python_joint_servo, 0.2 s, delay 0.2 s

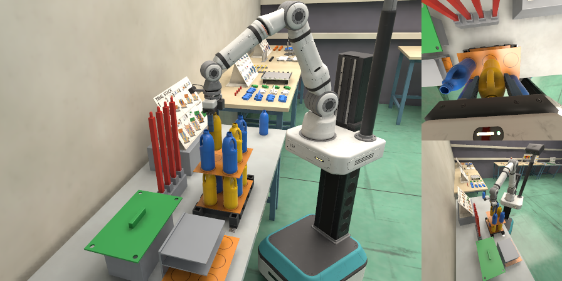R joints 15 20 104 0 56 -143, 542 -126 364, -1 0 -100, -78 -63 1, 54. Torso joints 549. Base. Camera 1151 886 868, -45 -78 -43, -85 52 -5
arm.servo_j([0.256, 0.345, 1.818, -0.003, 0.985, -2.503])
arm.gripper.move(0.054)
torso.move(0.549)
base.move(0.000, 0.000, 0.000)

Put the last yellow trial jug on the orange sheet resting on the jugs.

arm.servo_j([0.251, 0.393, 1.842, 0.001, 0.908, -2.500])
arm.gripper.move(0.050)
